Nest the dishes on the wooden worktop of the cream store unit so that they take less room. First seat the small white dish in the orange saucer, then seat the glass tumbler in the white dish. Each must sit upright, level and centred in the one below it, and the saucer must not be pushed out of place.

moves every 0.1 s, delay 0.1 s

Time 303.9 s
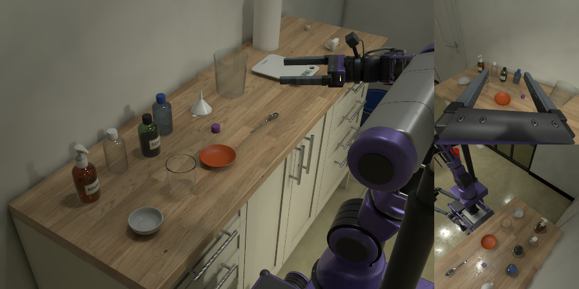C536 R538637509403513521521495598080e603598412

hold
Re505502499
Re514506499
Re520508499
R498501500500500499460e517507499
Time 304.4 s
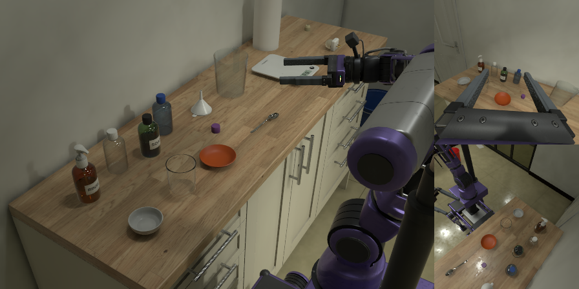C536 R538637509403513521521495598080e608600412

R489505497499498496460e505502502
R479510493499495493460e492496505
R469515490499493491464
R461519488499491488500
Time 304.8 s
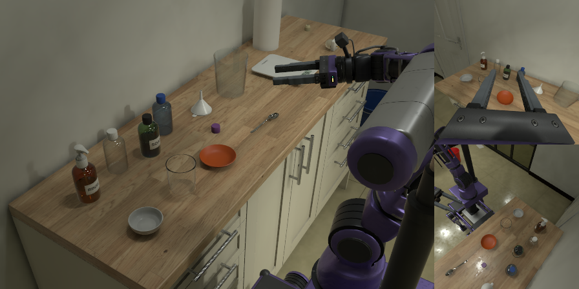C536 R530641506404522515514495599033e607599414

R457521487500490487500
R455522486500490487500e483494517
R456522485501490488500e491497520
R457521484502489488500e491498522
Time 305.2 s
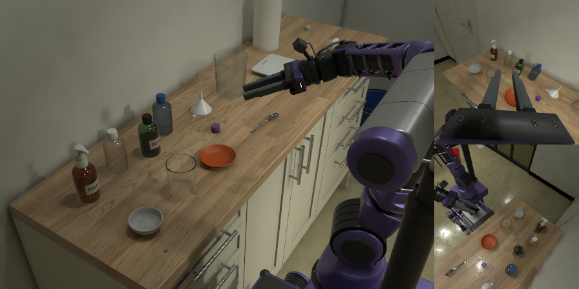C536 R510650500409540500497493600025e599596422

R457521484502489487500e483497521
R458521484503489488500e478497519
R458521482505490488500e477497518
R460521480506490488500e476497515
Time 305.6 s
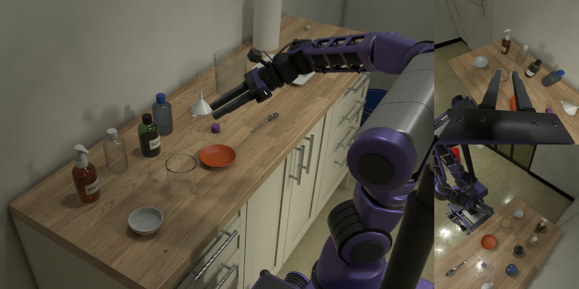C536 R491660492419558488479491597025e590595431

R462521477506490488500e475497512
R465522475507490488500e468497503
R469523473508490488500e459496489
R472524469509491488500e456496477
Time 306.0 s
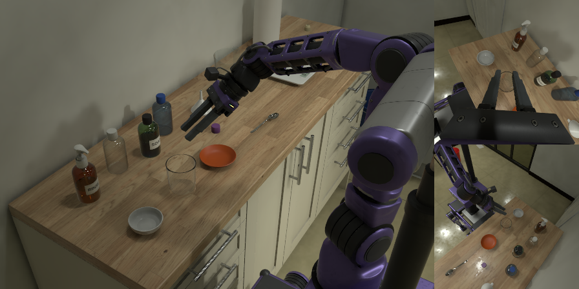C536 R477669482432571483464487592025e580594433

R477525466510492488500
R482527464510493488500
R487527462510494489500
R490528461511494490500
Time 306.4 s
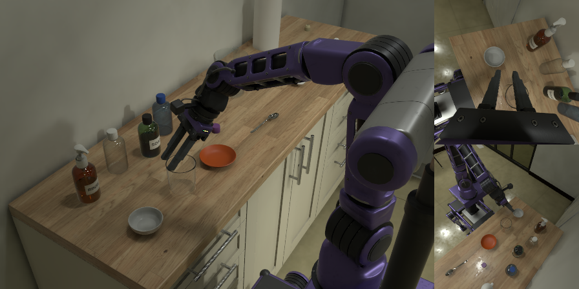C536 R467682465450586489449481584025e565593425

R494529462511495491500
R496529465511496491500
R498527471510497491500
R499524479509497492500e478504471
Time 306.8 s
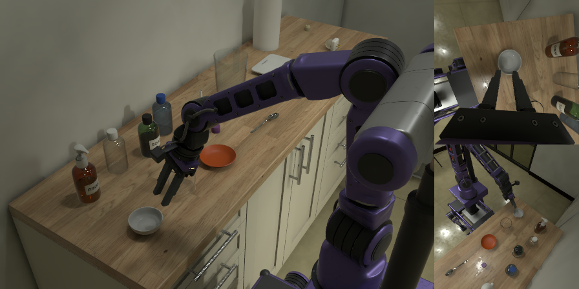C536 R466695450463593501441475577025e560593419

R499519487508498494500e477506466
R499514493507498495500e480506469
hold
R499502500
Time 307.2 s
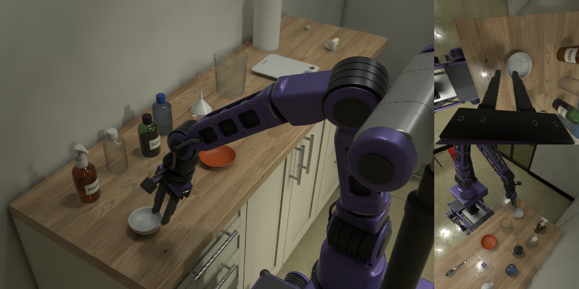C536 R465701446470595509437473572025e553595407

hold
hold
hold
R497508500e489504490
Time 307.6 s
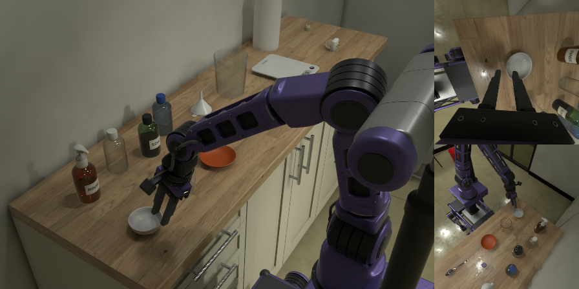C536 R465701446470595509437473572025e552595407

R493516500e478509483
R492519500e477510484
R494516502e480509488
R496513501
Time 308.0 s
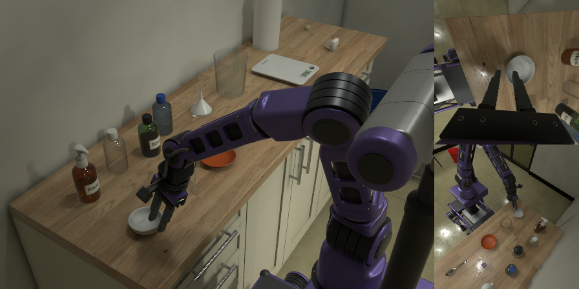C536 R462708446470595509437473572025e543599401

R497509501
R499505501
hold
hold
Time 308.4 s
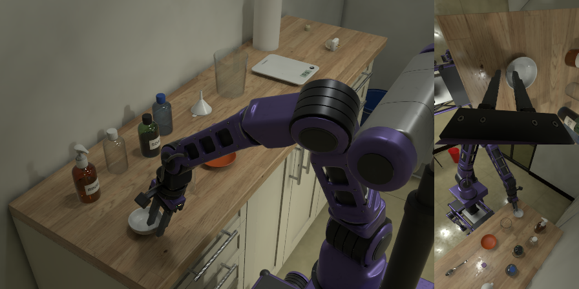C536 R461711446470595509437473572025e540600400

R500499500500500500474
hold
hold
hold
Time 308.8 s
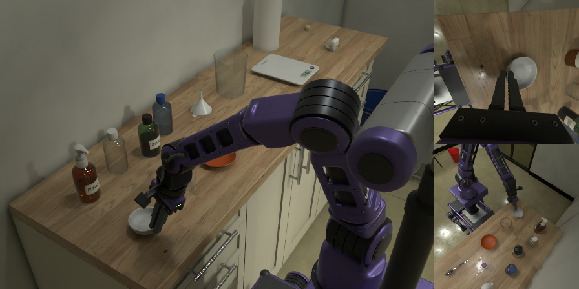C536 R461711446470595509437473572004e541600400

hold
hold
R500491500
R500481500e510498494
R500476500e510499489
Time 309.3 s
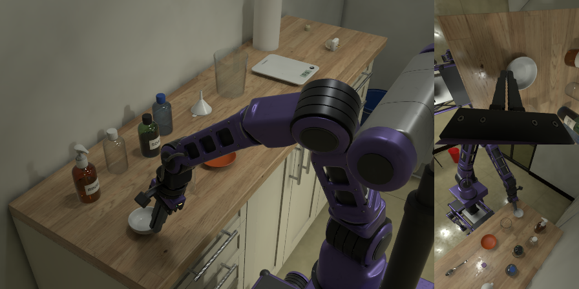C536 R461708446470595509437473572004e543600399

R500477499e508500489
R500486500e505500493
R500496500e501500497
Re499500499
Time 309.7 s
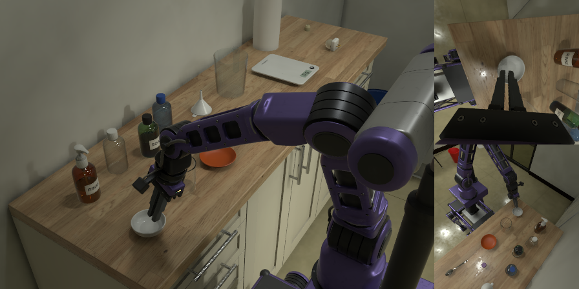C536 R461700446470595509437473572006e545600396

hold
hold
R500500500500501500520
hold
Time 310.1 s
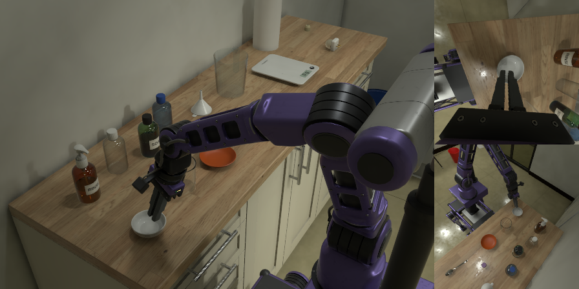C536 R461701446470595509437473573010e545600396

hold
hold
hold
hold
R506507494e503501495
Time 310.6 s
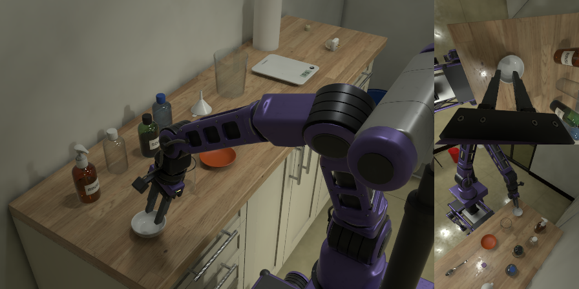C536 R461700446470595509437473573026e545600396

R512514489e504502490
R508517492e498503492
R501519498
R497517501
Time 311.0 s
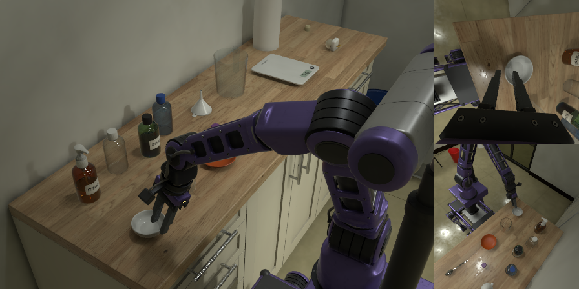C536 R464708443470595509437473573026e544601393

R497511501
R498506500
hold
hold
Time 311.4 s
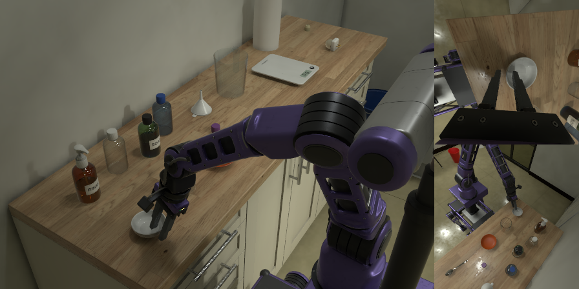C536 R463711443470595509437473573026e541602394

R500499500500499500474
hold
hold
hold
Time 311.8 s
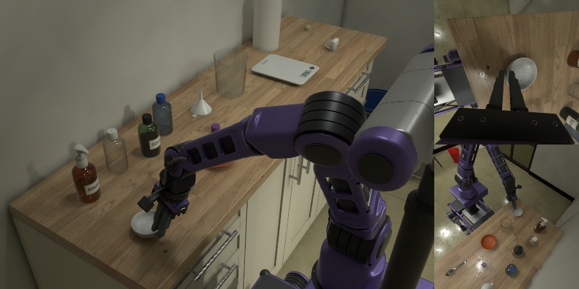C536 R463711443470595509436473572004e541602394

hold
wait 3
R500491500
R500481500
R500476500
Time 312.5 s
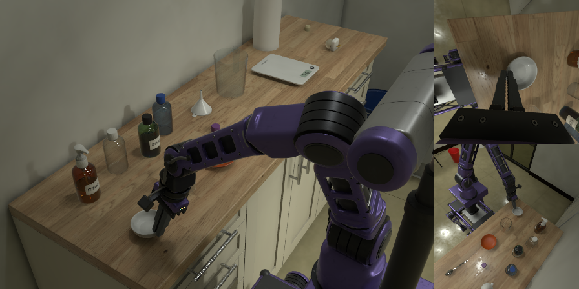C536 R463708443470595509436473572003e544601394

R500477500
R500485500
hold
hold
